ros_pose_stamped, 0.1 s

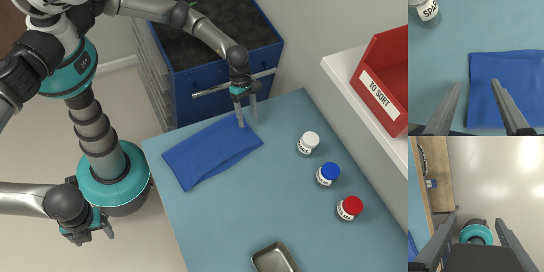R 360 -422 1089, 3 -2 -100, -81 -58 -1, 66. L 578 143 957, 39 -32 -87, -50 -86 9, 52. Camera 673 -541 1962, -18 48 -86, 92 38 2
right_pose: {position: {x: 0.3603, y: -0.4216, z: 1.0887}, orientation: {x: 0.890, y: -0.457, z: 0.016, w: 0.004}}
right_gripper: {position: 0.0661}
left_pose: {position: {x: 0.5781, y: 0.1432, z: 0.9569}, orientation: {x: 0.936, y: -0.239, z: 0.235, w: 0.109}}
left_gripper: {position: 0.0515}

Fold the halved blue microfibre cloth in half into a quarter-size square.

right_pose: {position: {x: 0.3602, y: -0.4217, z: 1.0876}, orientation: {x: 0.890, y: -0.457, z: 0.016, w: 0.004}}
left_pose: {position: {x: 0.5756, y: 0.1415, z: 0.9469}, orientation: {x: 0.934, y: -0.247, z: 0.234, w: 0.111}}
